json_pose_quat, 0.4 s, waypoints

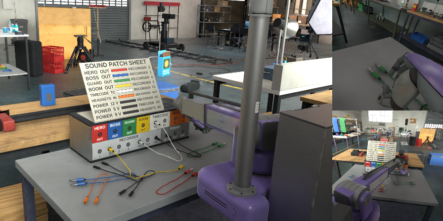R 737 -301 87, 28 -35 -89, -80 -60 -1, 9, tips 18 28 104, 17 68 105, 6 36 87, -8 31 79, -18 32 70. Base. Camera -752 900 751, 81 -52 -28, -53 -85 4
{"arm": {"position": [0.737, -0.301, 0.087], "rotation": [0.098, 0.871, -0.434, 0.210], "gripper": 0.009, "thumb": [0.018, 0.028, 0.104], "index": [0.017, 0.068, 0.105], "middle": [0.006, 0.036, 0.087], "ring": [-0.008, 0.031, 0.079], "little": [-0.018, 0.032, 0.070]}, "base": [0.000, 0.000, 0.000]}

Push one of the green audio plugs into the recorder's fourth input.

{"arm": {"position": [0.725, -0.364, 0.051], "rotation": [0.145, 0.787, -0.563, 0.204], "thumb": [0.017, 0.027, 0.104], "index": [0.017, 0.067, 0.105], "ring": [-0.008, 0.031, 0.078], "little": [-0.018, 0.033, 0.071]}}
